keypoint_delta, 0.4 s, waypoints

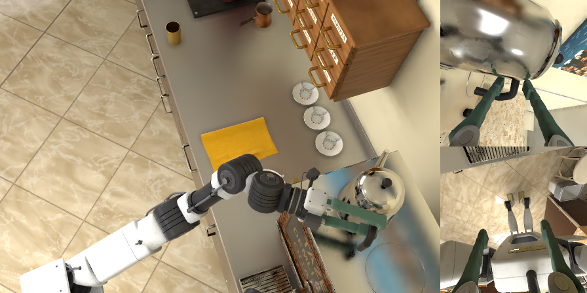R -20 1309 63, -34 93 -11, 31 1 -95, 124. L 339 996 259, 95 0 -32, 4 -99 12, 44. Camera 1591, 0 91 41, 100 0 0

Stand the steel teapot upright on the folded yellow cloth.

R500500499 L500500500498544494502456505
